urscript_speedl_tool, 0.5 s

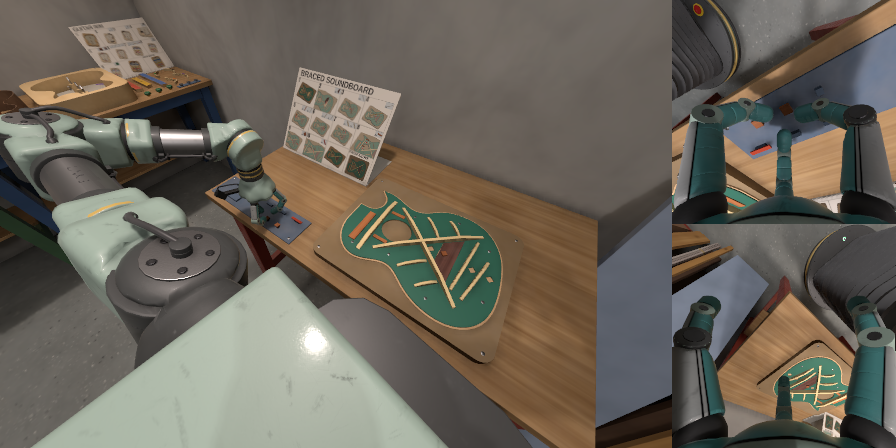R 431 311 -70, 0 100 0, -91 0 42, 142, tips 0 -82 147, 71 41 147, -71 41 147. L -210 500 454, 0 100 0, -80 0 60, 27, tips 0 21 133, 19 -11 133, -19 -10 133. Base. Head 45 50. Camera 531, 0 77 64, 100 0 0

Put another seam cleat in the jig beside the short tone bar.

speedl(in_tool([0.000, 0.000, 0.000, 0.00, 0.00, 0.00]), a=5) # right
rq_move(0) # right
set_thumb([0.000, 0.000, 0.000]) # right
set_index([0.000, 0.000, 0.000]) # right
set_middle([0.000, 0.000, 0.000]) # right
speedl(in_tool([-0.001, 0.004, 0.022, 0.00, 0.00, 0.00]), a=5) # left
rq_move(207) # left
set_thumb([0.000, 0.000, 0.000]) # left
set_index([0.000, 0.000, 0.000]) # left
set_middle([0.000, 0.000, 0.000]) # left
set_base([0.000, 0.000, 0.000])
set_head([0.00, 0.00])
